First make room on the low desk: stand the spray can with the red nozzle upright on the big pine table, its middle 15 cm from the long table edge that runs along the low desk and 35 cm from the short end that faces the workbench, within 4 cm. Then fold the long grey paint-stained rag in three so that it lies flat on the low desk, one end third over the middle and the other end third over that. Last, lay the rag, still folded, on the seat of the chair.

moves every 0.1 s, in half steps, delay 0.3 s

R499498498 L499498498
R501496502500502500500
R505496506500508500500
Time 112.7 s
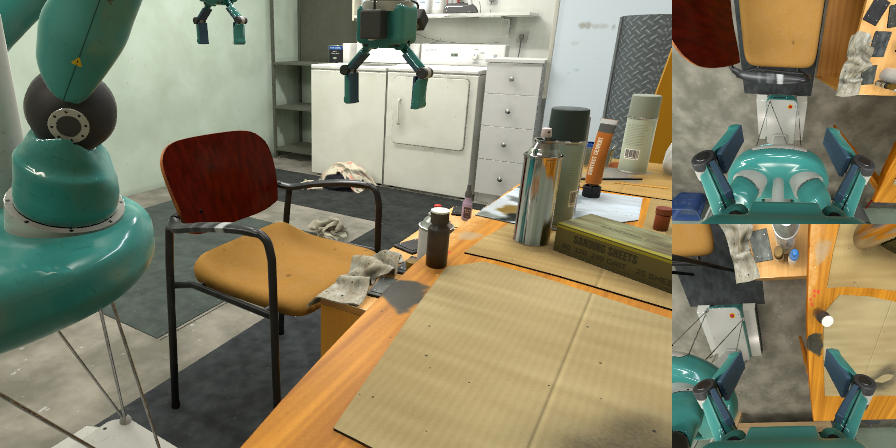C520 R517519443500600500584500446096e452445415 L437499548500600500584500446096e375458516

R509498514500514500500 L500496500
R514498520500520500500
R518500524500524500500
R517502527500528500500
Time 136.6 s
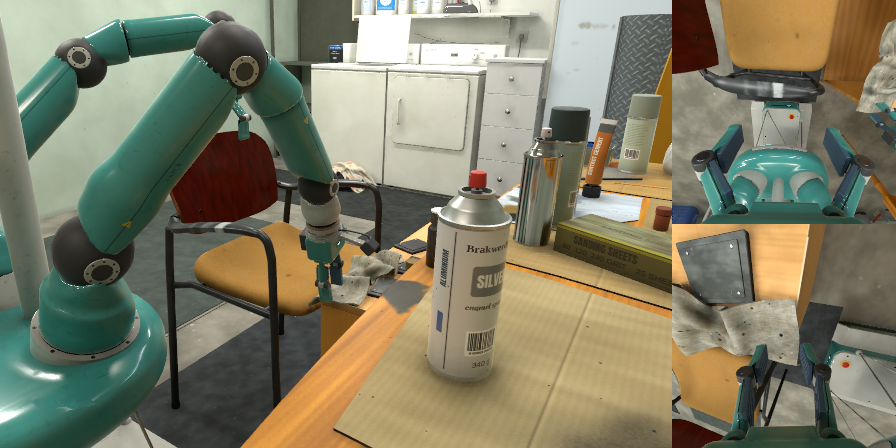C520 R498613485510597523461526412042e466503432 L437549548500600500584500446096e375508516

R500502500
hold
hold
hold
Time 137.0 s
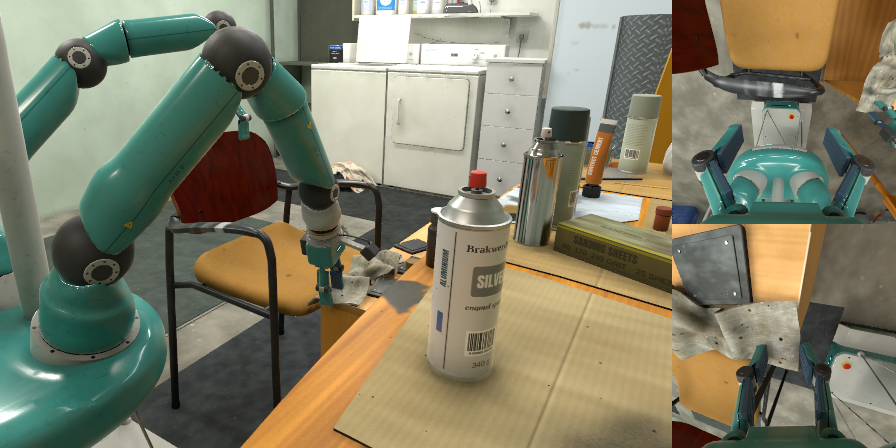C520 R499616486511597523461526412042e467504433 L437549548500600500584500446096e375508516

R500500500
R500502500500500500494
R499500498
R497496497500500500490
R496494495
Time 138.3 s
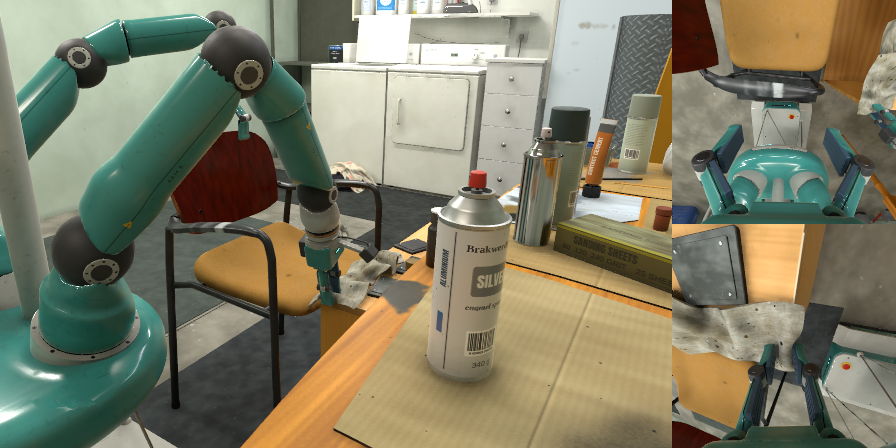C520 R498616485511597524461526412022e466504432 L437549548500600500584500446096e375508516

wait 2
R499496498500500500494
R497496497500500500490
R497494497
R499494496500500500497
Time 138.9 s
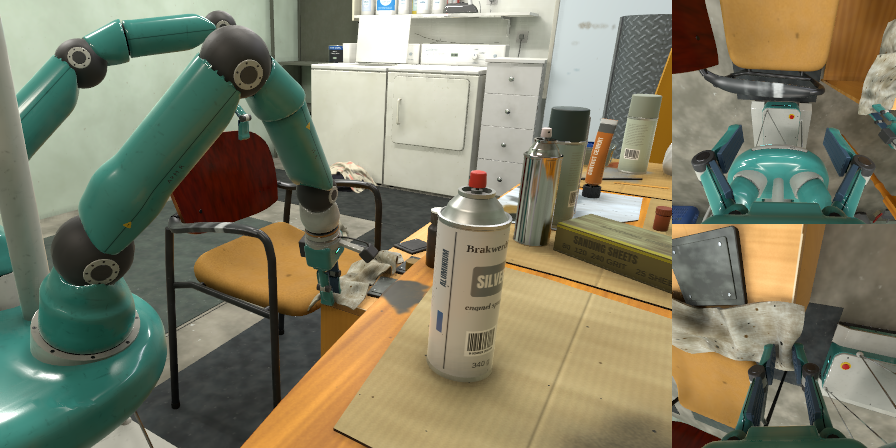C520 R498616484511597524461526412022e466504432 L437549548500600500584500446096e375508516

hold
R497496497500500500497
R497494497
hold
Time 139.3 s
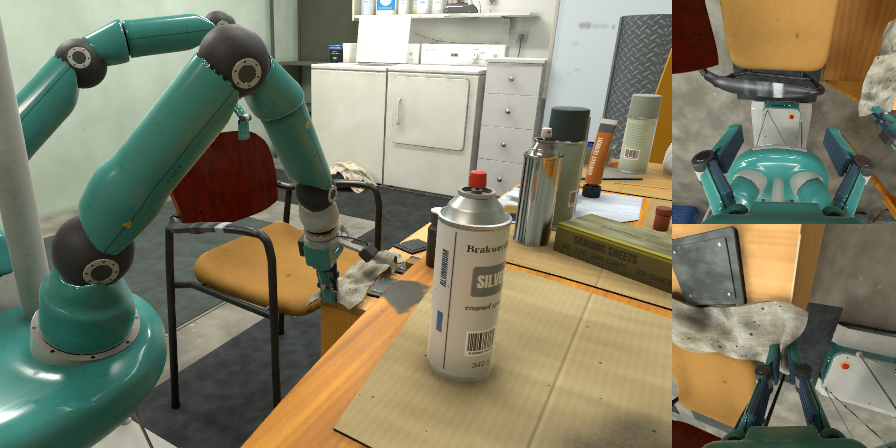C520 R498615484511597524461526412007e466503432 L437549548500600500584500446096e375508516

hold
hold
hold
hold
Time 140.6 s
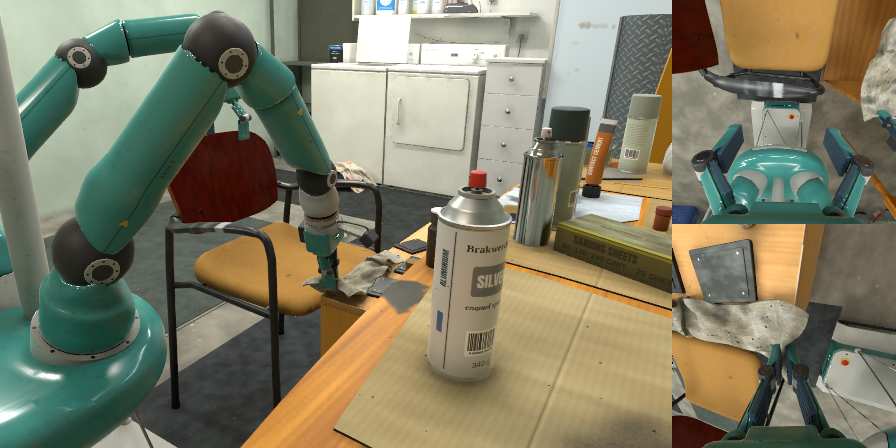C520 R498605484511597523459526412004e461499428 L437549548500600500584500446096e375508516

R518438519503504497500
R522440520503504497500
R522442520506504498500
R522442520507504496500
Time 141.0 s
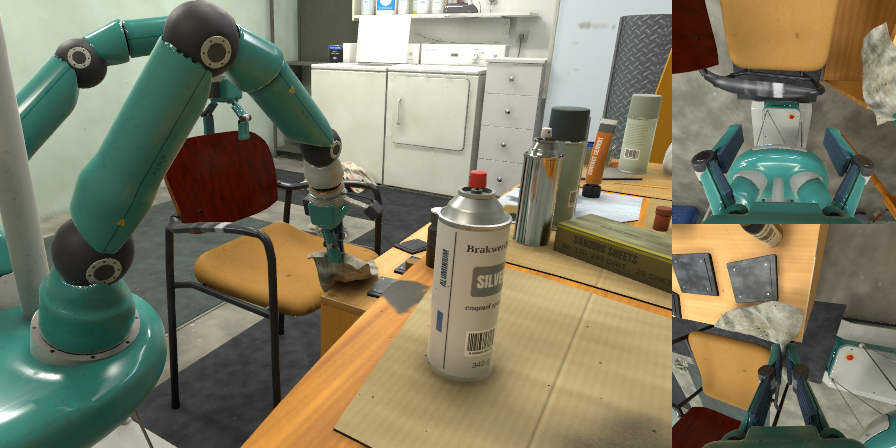C520 R502592487513596526457529414004e456496426 L437549548500600500584500446096e375508516

R522444523507504496500
R523444525507504496500
R526444525509504495500
R527444527509504495500
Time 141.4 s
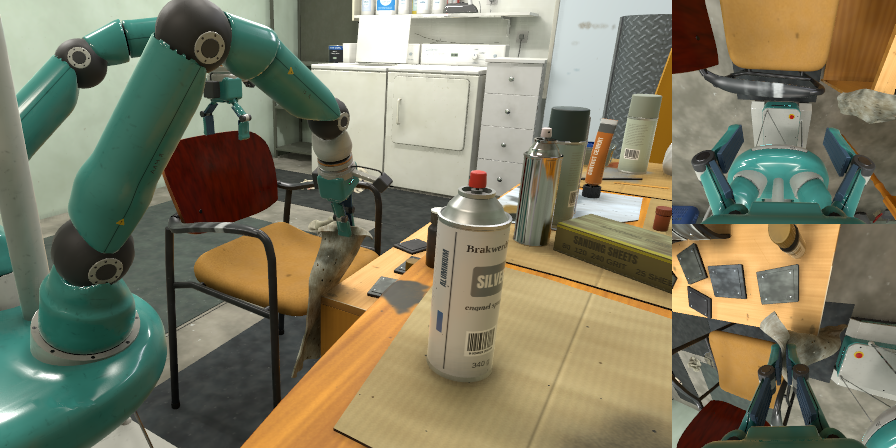C520 R507580492516594529455533417004e455495425 L437549548500600500584500446096e375508516

R527446529509502495500
R526448531509502495500
R526448531509504495500
R526448531509504495500
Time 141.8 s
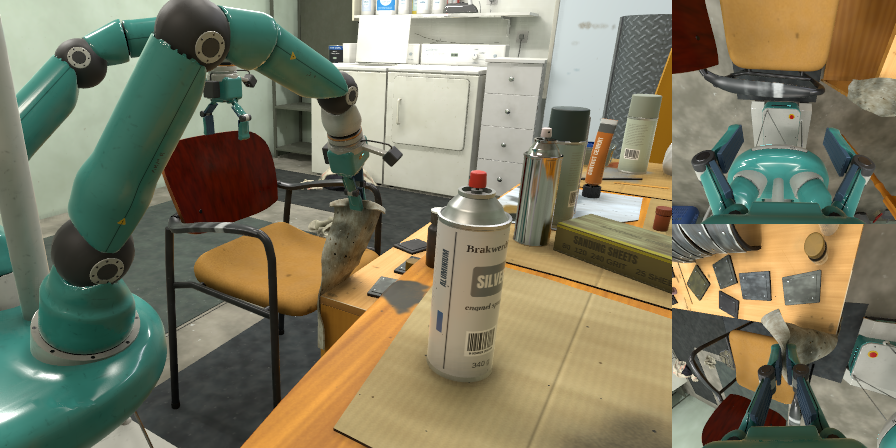C520 R512569498519592535455540420004e455495427 L437549548500600500584500446096e375508516

R526450531508502494500
R527452532508502494500
R528452534510502494500
R529452535512502493500
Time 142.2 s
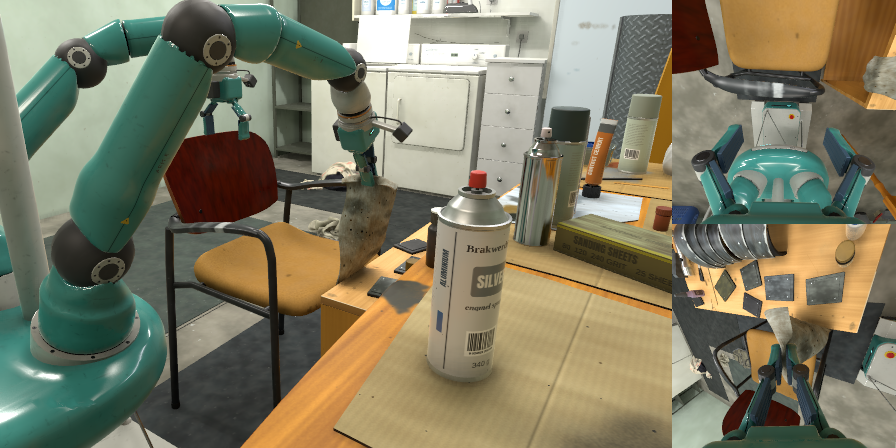C520 R518558505523589539455546423004e456496430 L437549548500600500584500446096e375508516

R531454537512502493500
R532454538510504494500
R531454537510504494500
R529454535510502494500
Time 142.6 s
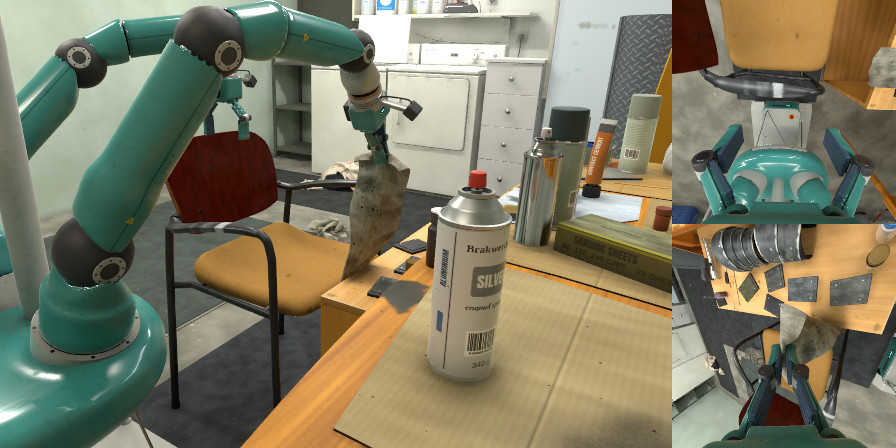C520 R524549513528585545456553428004e459498435 L437549548500600500584500446096e375508516

R528452534512502493500
R527450532514502491500
R522452526512500490500
R519460520511500491500
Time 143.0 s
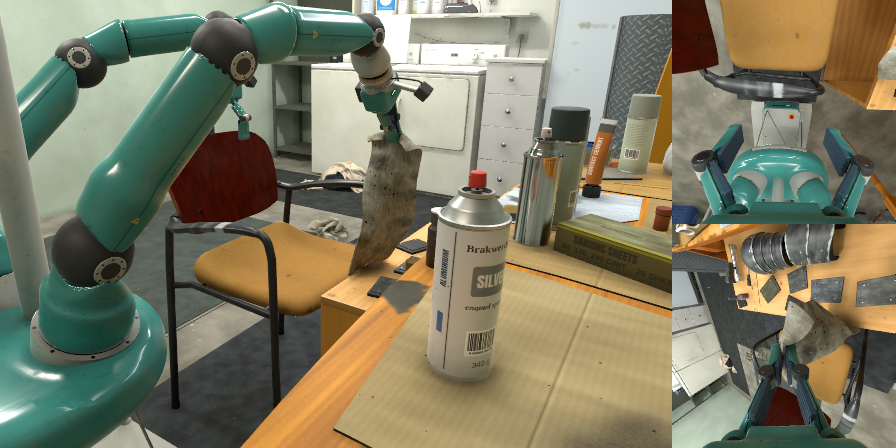C520 R531539521532580550456560433004e462502441 L437549548500600500584500446096e375508516

R516468516509500495500
R509476511507500496500
R504484505
hold
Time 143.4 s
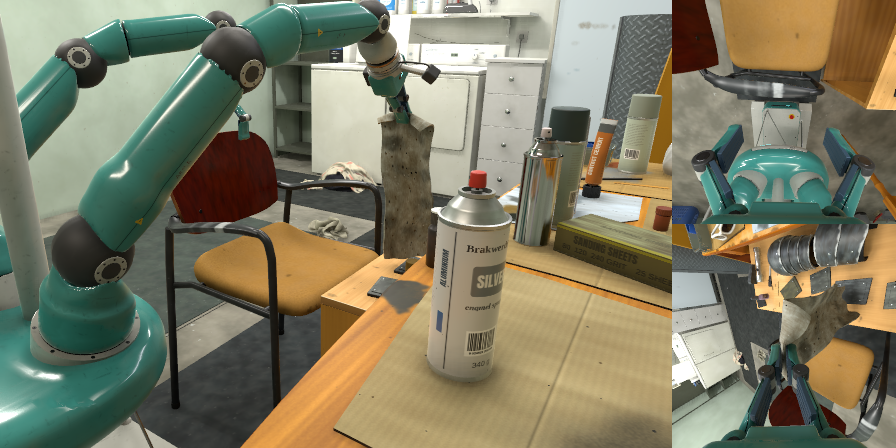C520 R535531526536575556460567437004e463505445 L437549548500600500584500446096e375508516

hold
hold
hold
hold
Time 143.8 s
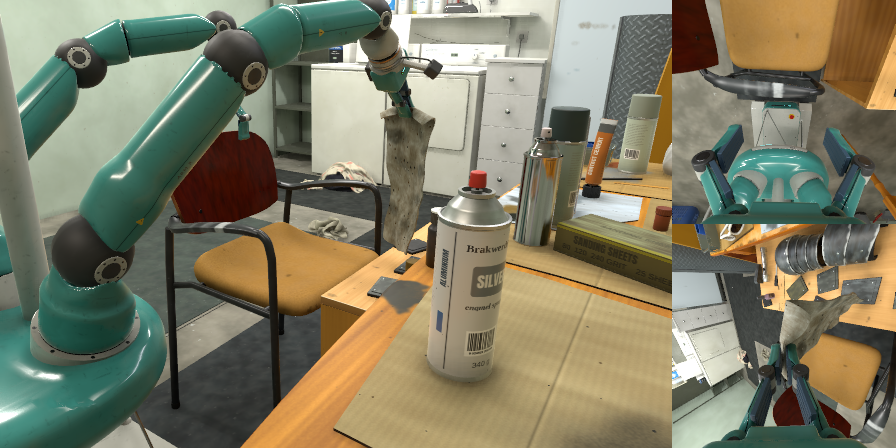C520 R536530527537573557460568439004e464505446 L437549548500600500584500446096e375508516

hold
hold
hold
hold
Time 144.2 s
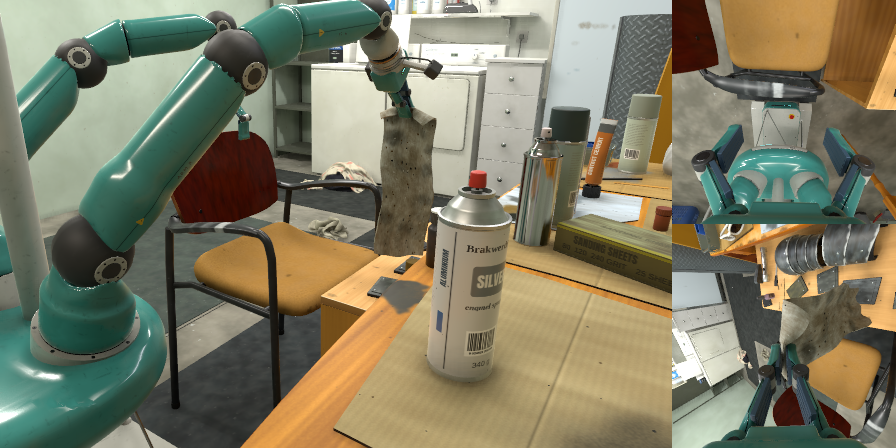C520 R536530527537573557460568439004e464505446 L437549548500600500584500446096e375508516

R500496500
hold
hold
hold
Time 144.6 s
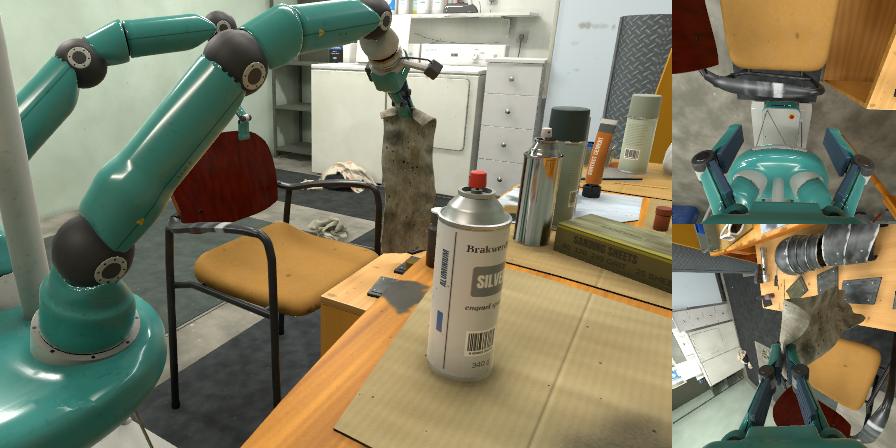C520 R536530527537573557460568439004e464505446 L437549548500600500584500446096e375508516

hold
hold
hold
hold
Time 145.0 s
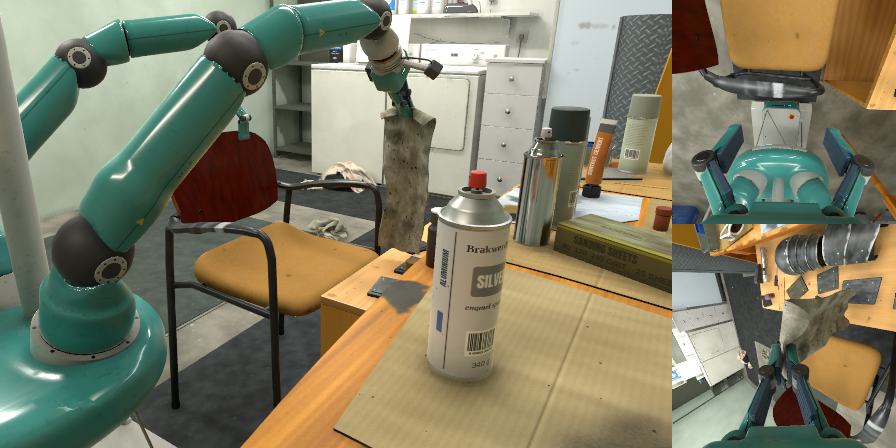C520 R536530527537573557460568439004e464505446 L437549548500600500584500446096e375508516

hold
hold
hold
hold
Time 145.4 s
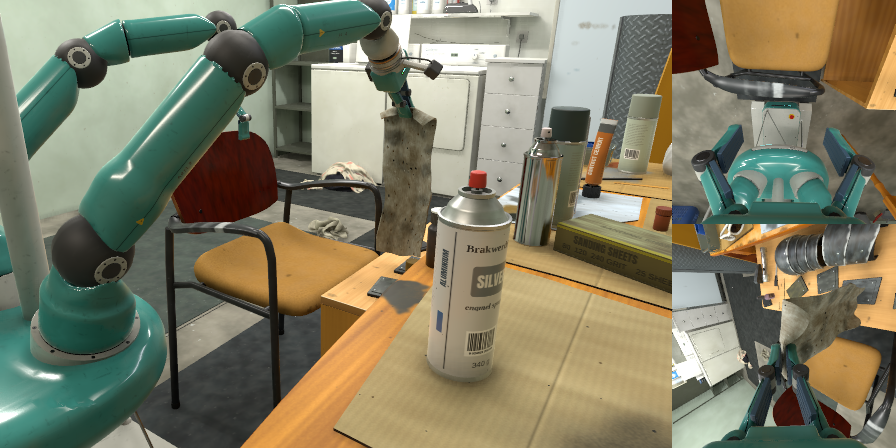C520 R536530527537573557460568439004e464505446 L437549548500600500584500446096e375508516

hold
hold
hold
hold
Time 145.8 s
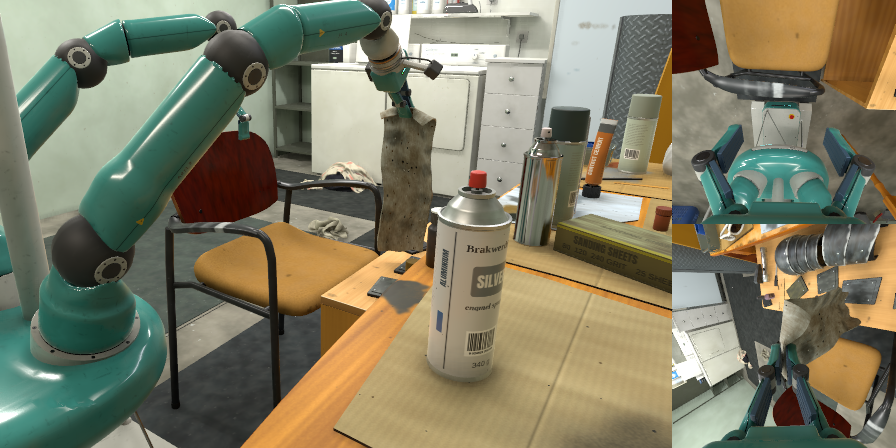C520 R536530527537573557460568439004e464505446 L437549548500600500584500446096e375508516

hold
hold
hold
hold
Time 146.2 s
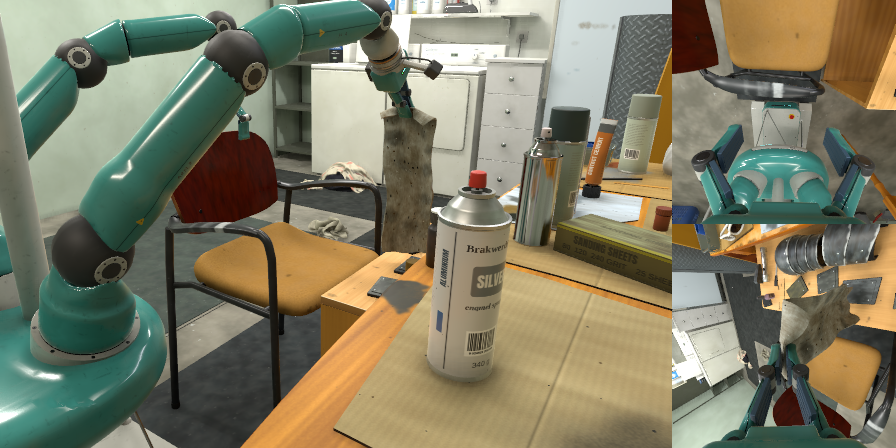C520 R536530527537573557460568439004e464505446 L437549548500600500584500446096e375508516

hold
hold
hold
hold
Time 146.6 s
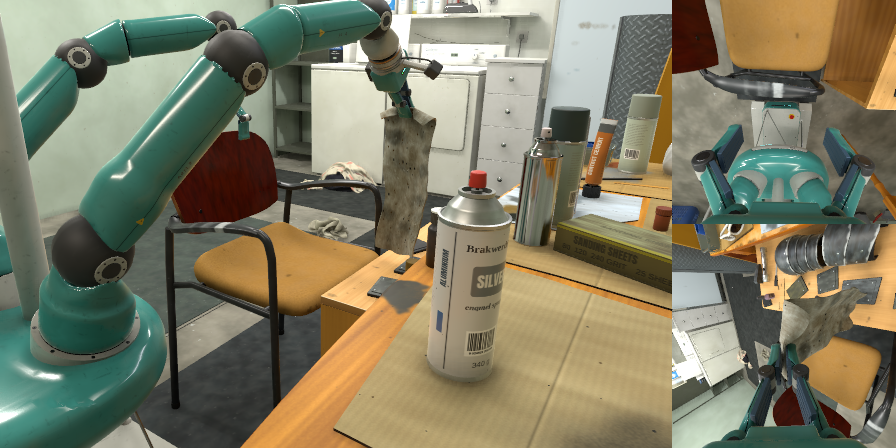C520 R536530527537573557460568439004e464505446 L437549548500600500584500446096e375508516

hold
hold
hold
hold
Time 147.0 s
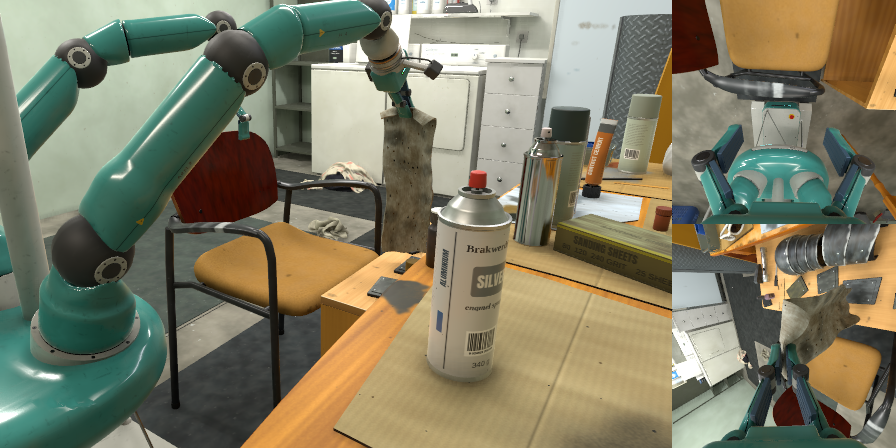C520 R536530527537573557460568439004e464505446 L437549548500600500584500446096e375508516

hold
hold
hold
hold
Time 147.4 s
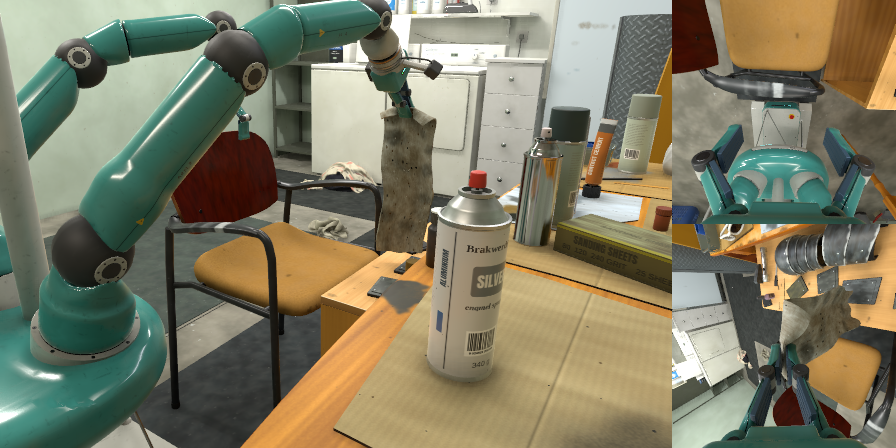C520 R536530527537573557460568439004e464505446 L437549548500600500584500446096e375508516

hold
hold
hold
hold
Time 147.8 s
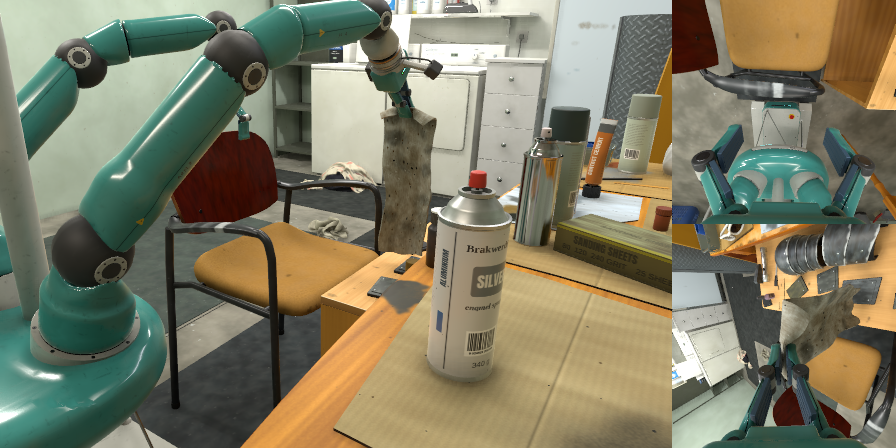C520 R536530527537573557460568439004e464505446 L437549548500600500584500446096e375508516

hold
hold
hold
hold
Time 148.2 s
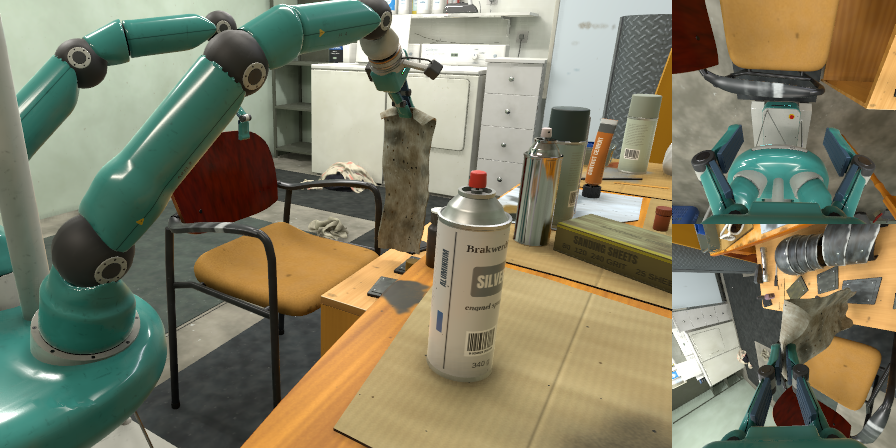C520 R536530527537573557460568439004e464505446 L437549548500600500584500446096e375508516

hold
hold
hold
hold
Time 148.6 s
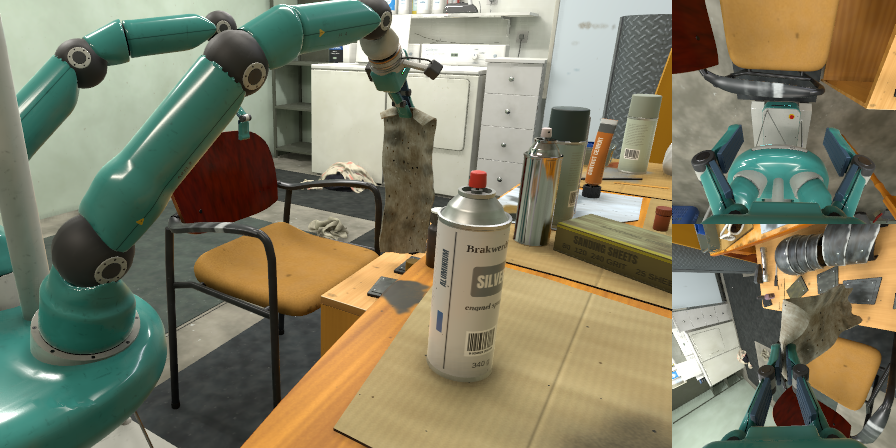C520 R536530527537573557460568439004e464505446 L437549548500600500584500446096e375508516

hold
hold
hold
hold
